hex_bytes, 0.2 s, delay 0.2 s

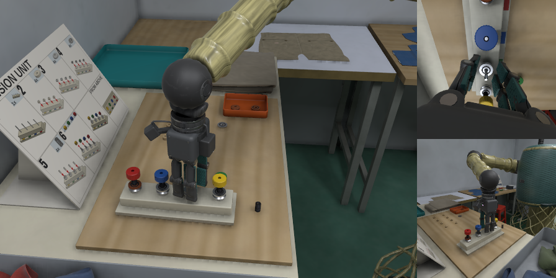R -38 547 609, 0 100 0, 40 0 92, 37. Base. Camera 1426, 0 58 81, 100 0 0

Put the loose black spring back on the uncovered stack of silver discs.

7FA802729800800800AB5800800800
